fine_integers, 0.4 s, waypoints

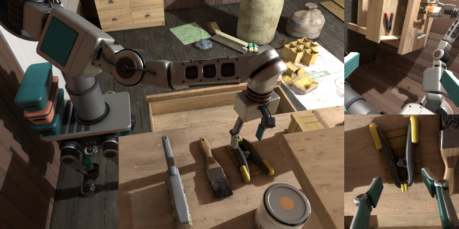R 643 -628 238, 0 -1 -100, -98 -18 0, 76. L 441 111 469, 0 -85 -53, 0 -53 85, 144. Camera 365 -1098 884, 7 69 -72, 99 -15 -4
64280,-62811,23847,24072,-20125,138,7583,44133,11056,46874,21270,-8,-21,14400

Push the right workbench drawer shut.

64132,-57049,25155,24386,-19090,618,7584,44150,11034,46872,21273,-5,-15,14400
